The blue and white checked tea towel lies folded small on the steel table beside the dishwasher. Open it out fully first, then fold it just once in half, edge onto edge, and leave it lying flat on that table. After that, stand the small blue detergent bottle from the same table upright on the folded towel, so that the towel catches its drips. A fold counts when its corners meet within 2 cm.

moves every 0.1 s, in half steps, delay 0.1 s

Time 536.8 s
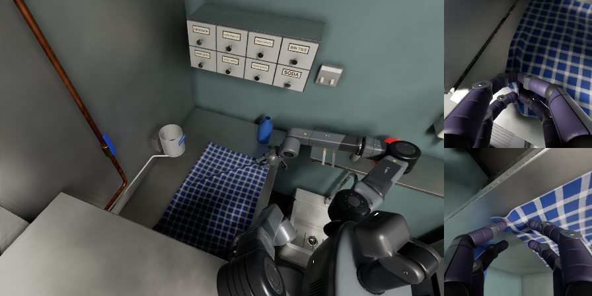C551 R564761443470588537422500437043t522469676i522531676m478531676r478469676e681677386 L518760321438579498498501600000t522505677i522493678m478491676r478510677e516627269

hold
hold
hold
R500504500
R500508500
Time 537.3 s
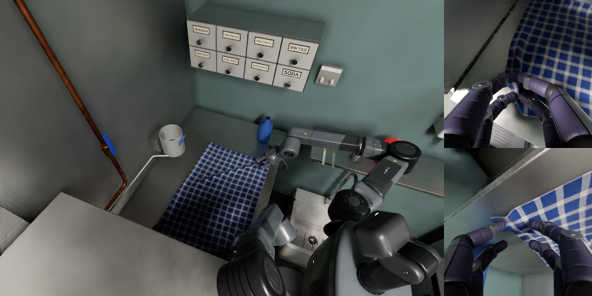C551 R564761444470588537422500437044t522468676i522531676m478531676r478468676e681677386 L518760321438579498498501600000t522505677i522493678m478491676r478510677e516627269

hold
hold
hold
Rt500505500i500496500m500495500r500505500
hold
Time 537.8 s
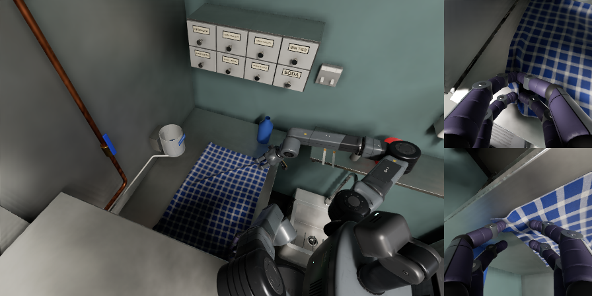C551 R564762444470588536422500437044t522468676i522531676m478531676r478468676e681677386 L518760321438579498498501600000t522505677i522493678m478491676r478510677e516627269

Rt500505500m500495500r500505500
Rt500505500i500496500m500495500r500505500
Rt500505500i500496500m500495500r500505500
Rt500505500i500496500m500495500r500505500
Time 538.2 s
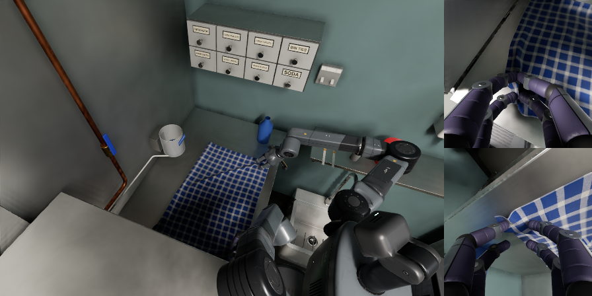C551 R564762444470588536422500437033t522475676i522527675m478525676r478475676e681677386 L518760321438579498498501600000t522505677i522493678m478491676r478510677e516627269

Rt500505500i500496500m500495500r500505500
Rt500505500i500496500m500495500r500505500
Rt500505500i500496501m500495500r500505500
Rt500505500i500496501m500494500r500506500
